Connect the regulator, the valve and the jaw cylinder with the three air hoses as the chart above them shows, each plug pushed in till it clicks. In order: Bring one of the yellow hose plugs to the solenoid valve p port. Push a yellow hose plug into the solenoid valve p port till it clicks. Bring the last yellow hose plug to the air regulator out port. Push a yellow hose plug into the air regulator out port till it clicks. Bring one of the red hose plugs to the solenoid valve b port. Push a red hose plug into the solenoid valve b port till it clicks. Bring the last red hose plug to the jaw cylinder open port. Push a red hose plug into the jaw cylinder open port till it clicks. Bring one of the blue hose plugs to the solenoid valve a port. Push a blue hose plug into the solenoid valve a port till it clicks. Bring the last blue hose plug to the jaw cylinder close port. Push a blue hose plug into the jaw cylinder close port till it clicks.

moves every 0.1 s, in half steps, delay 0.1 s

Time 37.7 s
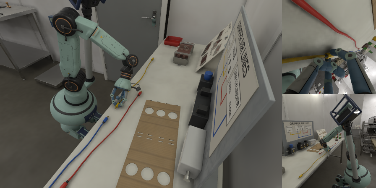C543 R470651395473574438470433432020t500529602i513503645m487503645e415556433

R534414496500466500500
R544418495500456500500
R556432493500454500500
R567450492501454502500
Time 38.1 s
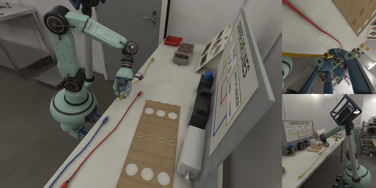C543 R478634394487574434485433427020t500529602i513502645m487502644e406554433

R573466492500454500500
R575482492500456500500
R575492492500456500500
R579498490500454500500
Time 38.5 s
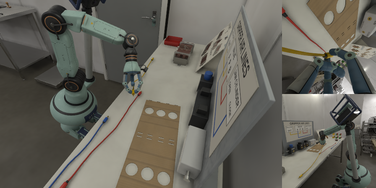C543 R494626392509574434510433426020t500529602i513502645m487501644e405554433

R574500490499454498500
R574502490501452498500
R574502490502454499500
R579502490500454500500
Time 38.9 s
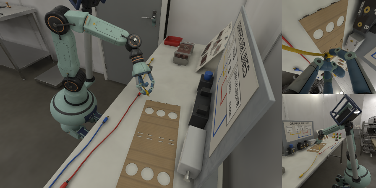C543 R511625390531574441535433434020t500529602i513502645m487501644e408554434

R581504490500454500500
R584504487502452499500
R585504484501454498500
R588506481501456498500
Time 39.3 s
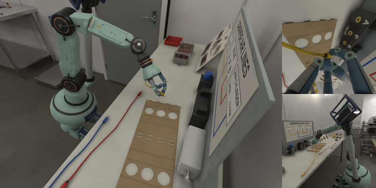C543 R529626389548575455556434450020t500529602i513502645m487501644e416556433

R587508477501458498500
R576508476501468498500
R559508480499480498500
R531506491500490500500
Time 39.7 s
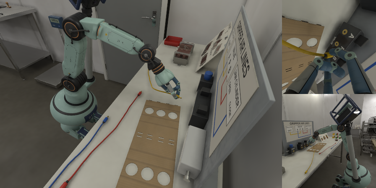C543 R547626385560575471567433467020t500529602i513502645m487501644e429560429

hold
R500500500
R500502500
hold
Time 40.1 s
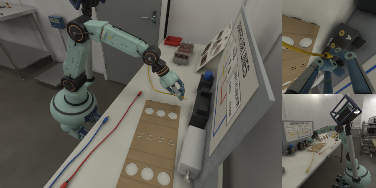C543 R551627384561575473569433471020t500529602i513502645m487501644e433562427

hold
hold
hold
hold
R510514497496498499500
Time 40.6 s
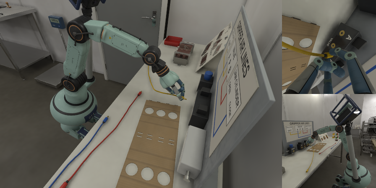C543 R551627384561575473569433471020t500529602i513502645m487501644e433562427

R517528495490494501500
R521538494484492501500
R521540494482492501500
R521538494484492501500
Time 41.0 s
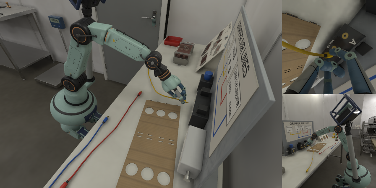C543 R555633382562572469570432479020t500529602i513502645m487501644e436564427

R519532494487494500500
R517518493494496500500
R515506493
hold
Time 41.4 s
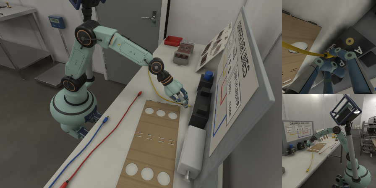C543 R559639381563570466571431488020t500529602i513502645m487501644e441566426

hold
R500498500
hold
hold
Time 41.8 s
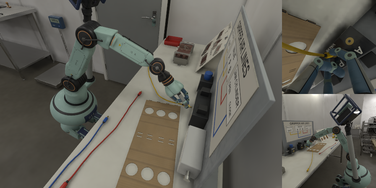C543 R560639381563570466571431487020t500529602i513502645m487501644e441567425

hold
hold
R506500498
R510498497
R510500497
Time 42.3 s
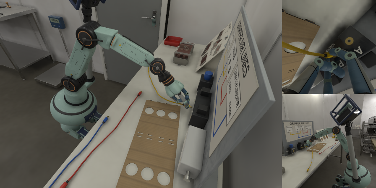C543 R561639380563570466571431487020t500529602i513502645m487501644e442567425

R510500497
R511500495
R513498494
R517500493
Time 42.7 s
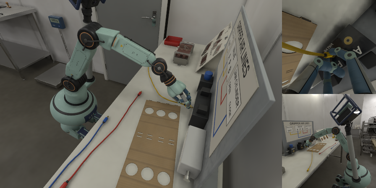C543 R562639380563570466571431487020t500529602i513500644m488499643e444568425

R519500492
hold
hold
R503502497
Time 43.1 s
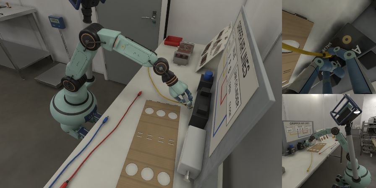C543 R564638379563570466571431487020t500529602i513497643m488496642e445570424

R499502498
R500502500
R500502500
hold
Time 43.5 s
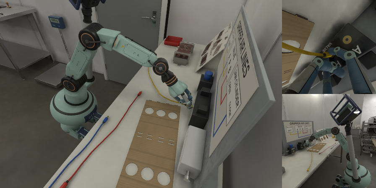C543 R564638379563570466571431487020t500529602i513498644m488497642e445569424

hold
hold
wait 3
Rt500499498i508505499m492505499
Rt500499499
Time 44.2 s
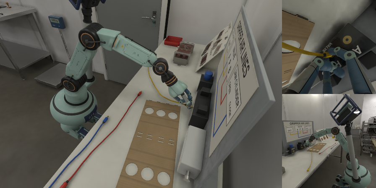C543 R564638379563570466571431487020t500529602i513499644m488497643e445569424

Rm492505499
Ri509507500m491507500
Rt500500501i502506502m497507503
Ri499505503m500507504
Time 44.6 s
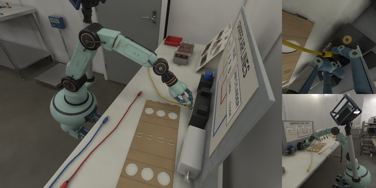C543 R564638379563570466571431487032t500528601i522505643m479504641e445569424

Ri496503503m504504503
Rm504503503
Rm507504503
Rm508506502
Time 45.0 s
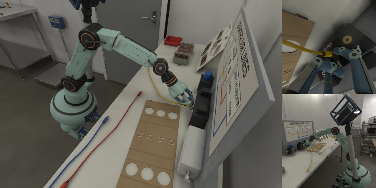C543 R564638379563570466571431487030t500528602i520510646m481507645e445569424

R502502499m507509502
Rm502511502
R500502500m495512502
R492504507507504502500m490511502
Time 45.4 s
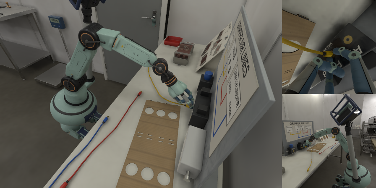C543 R563639379563570466571431487027t500528602i519510646m488509646e445569424

R479506513515508502500m491507500
R471508513523510501500m489501499
R469508514526512502500m495495499
R480506510518508503500i499501501m501494500
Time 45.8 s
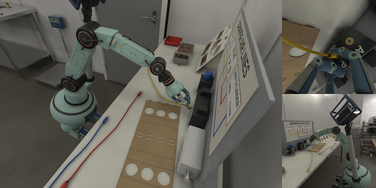C543 R558640382560575472570434474035t500528602i519510646m478516646e442568425

R495502504m504496500
Rm505497500
hold
Ri492495499m508496500
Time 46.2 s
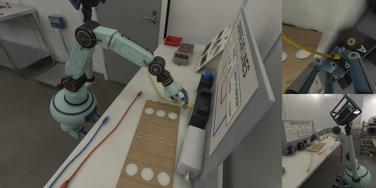C543 R557641383559577474570436469031t500528602i518511647m481511646e441567425

Ri491495500m508495501
Ri491495499m509495500
Ri492495498m509495498
Ri491495497m512494496
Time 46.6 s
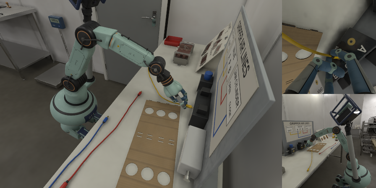C543 R557641383559577474570436469020t500528602i511506647m488506648e441567425

Ri488494496m513495495
Ri488494496m514496495
Ri486494494m517497493
Ri483494491m520498490
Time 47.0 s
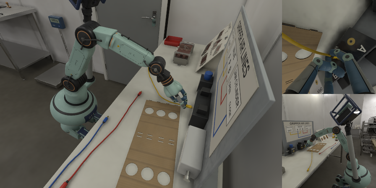C543 R557641382559577474570436469016t500528602i510504648m490503648e441567425

Rt500500499i481495489m522499489
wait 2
R503494497
R506490494
R512490492i494500497m505501497
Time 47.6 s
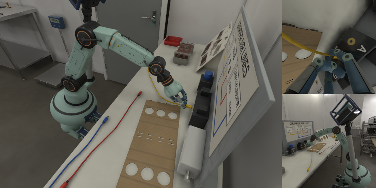C543 R557640382558577474570436469015t500528601i510503648m491502648e441567425

R518494490t500500501i490502495m507505496
R522496489i486506493m508510496
R522500489i484507493m510511496
R519498492m511510498
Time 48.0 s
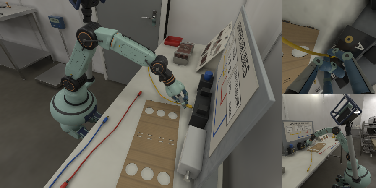C543 R559639381558577474571437469016t500528602i509498644m490497644e443568424

R517496493t500500499i486508498
R516498491
R513502494
R501504498
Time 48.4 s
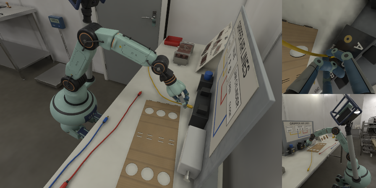C543 R560639381558577474571437469016t500528601i507495643m489495643e444569424

R489502504
R489500504
Rt500500501i496503499m510504499
Ri494502496m515502496
